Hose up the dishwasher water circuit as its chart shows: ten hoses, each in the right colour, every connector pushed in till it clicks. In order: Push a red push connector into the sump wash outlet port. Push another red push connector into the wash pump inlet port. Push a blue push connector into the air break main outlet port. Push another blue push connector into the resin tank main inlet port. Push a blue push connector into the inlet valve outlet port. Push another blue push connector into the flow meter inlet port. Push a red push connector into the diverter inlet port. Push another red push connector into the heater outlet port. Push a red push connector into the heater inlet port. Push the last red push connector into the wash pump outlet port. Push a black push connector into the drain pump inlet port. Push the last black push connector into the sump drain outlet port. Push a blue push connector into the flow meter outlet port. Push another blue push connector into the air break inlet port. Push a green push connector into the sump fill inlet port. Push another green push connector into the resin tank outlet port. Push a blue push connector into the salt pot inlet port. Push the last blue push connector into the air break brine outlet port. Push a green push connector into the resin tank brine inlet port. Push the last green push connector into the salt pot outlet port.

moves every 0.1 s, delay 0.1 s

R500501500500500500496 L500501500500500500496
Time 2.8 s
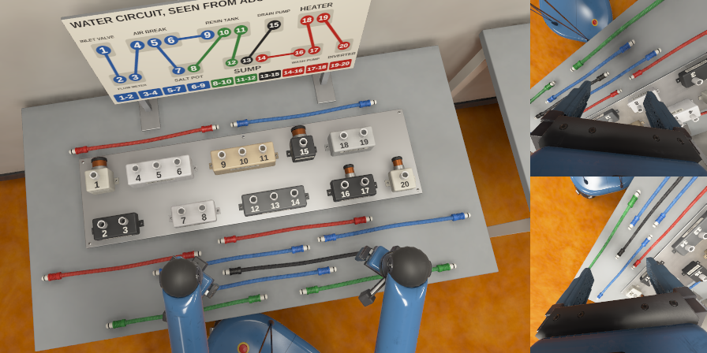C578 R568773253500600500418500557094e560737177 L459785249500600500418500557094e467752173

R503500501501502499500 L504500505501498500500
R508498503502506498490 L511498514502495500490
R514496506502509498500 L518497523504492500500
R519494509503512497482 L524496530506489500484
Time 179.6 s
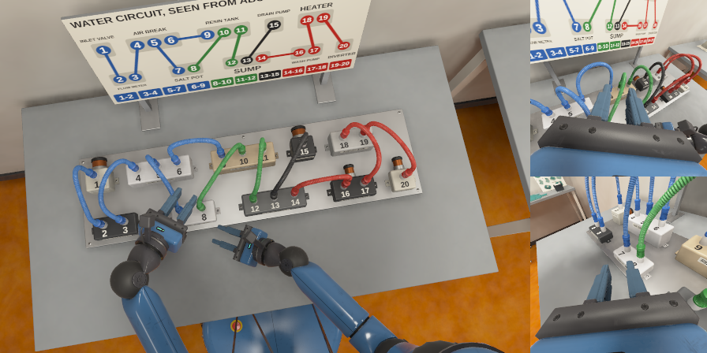C578 R469808276415542532536500593029e572758203 L457758295540543581590500456029e464757178

L500501500
hold
hold
hold
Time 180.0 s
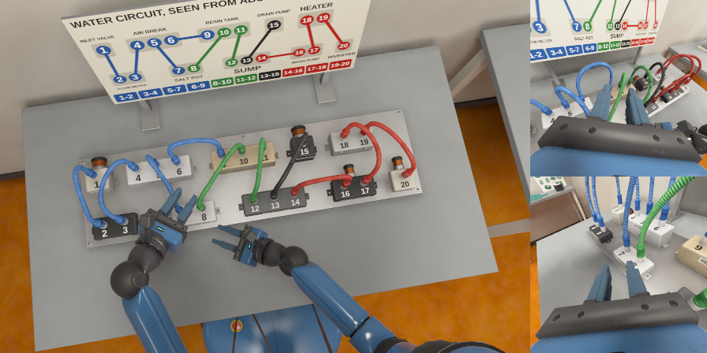C578 R469808276415542532536500593029e572758203 L457758295540543581590500456029e464757178

hold
hold
hold
hold
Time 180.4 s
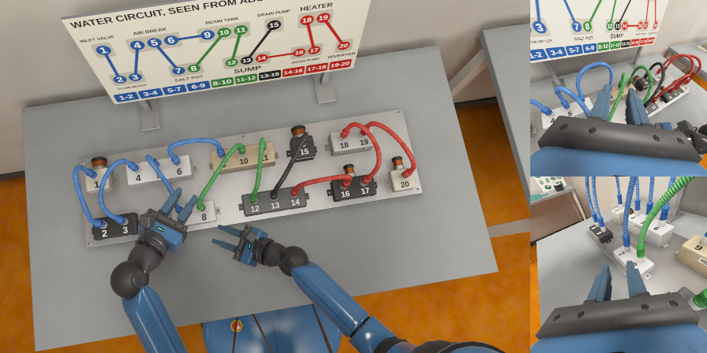C578 R469808276415542532536500593029e572758203 L457758295540543581590500456029e464757178

hold
hold
hold
hold
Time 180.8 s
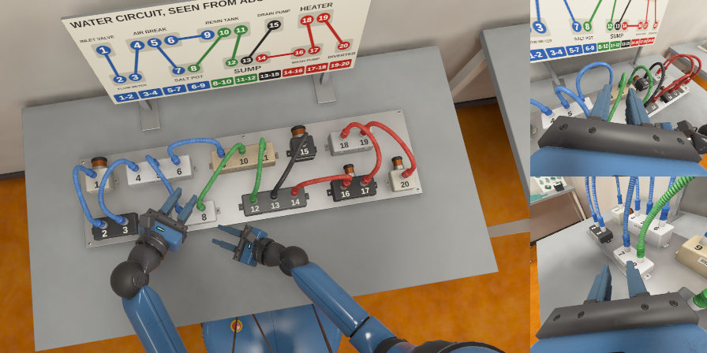C578 R469808276415542532536500593029e572758203 L457758295540543581590500456029e464757178

done
